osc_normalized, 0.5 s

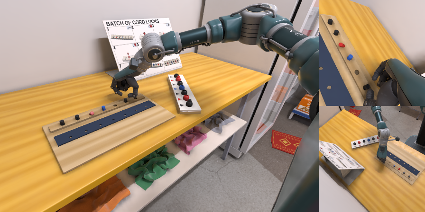R 630 -86 34, -1 0 -100, 91 42 -1, 12, tips 17 28 107, 17 66 108, 6 43 74, -10 40 66, -21 39 60. Base. Camera 138 249 367, 57 -62 -53, -71 -70 4

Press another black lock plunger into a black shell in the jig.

[-0.017, 0.005, -0.115, 0.000, 0.000, 0.000, 0.76, 0.000, 0.000, 0.000, 0.000, 0.000, 0.000, 0.000, 0.000, 0.000, 0.000, 0.000, 0.000, 0.000, 0.000, 0.000, 0.000, 0.000, 0.000]
